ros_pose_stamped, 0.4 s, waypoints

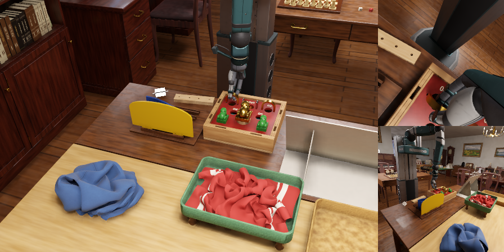R 379 127 106, 61 0 -79, -79 1 -61, 2, tips 15 38 125, 22 55 126, 4 55 125. Base. Camera 1563 618 972, -68 -39 -62, -47 88 -5
pose: {position: {x: 0.3790, y: 0.1266, z: 0.1056}, orientation: {x: -0.667, y: 0.671, z: -0.227, w: 0.230}}
gripper: {position: 0.0023}
thumb: {thumb_x: 0.0152, thumb_y: 0.0379, thumb_z: 0.1245}
index: {index_x: 0.0215, index_y: 0.0551, index_z: 0.1256}
middle: {middle_x: 0.0040, middle_y: 0.0553, middle_z: 0.1253}
base: {forward: 0.0000, left: 0.0000, turn_left: 0.000}

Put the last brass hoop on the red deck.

pose: {position: {x: 0.3784, y: 0.1253, z: 0.0901}, orientation: {x: -0.667, y: 0.671, z: -0.227, w: 0.230}}
gripper: {position: 0.0015}
thumb: {thumb_x: 0.0151, thumb_y: 0.0385, thumb_z: 0.1249}
index: {index_x: 0.0205, index_y: 0.0552, index_z: 0.1256}
middle: {middle_x: 0.0040, middle_y: 0.0549, middle_z: 0.1252}
base: {forward: -0.0001, left: 0.0000, turn_left: 0.000}
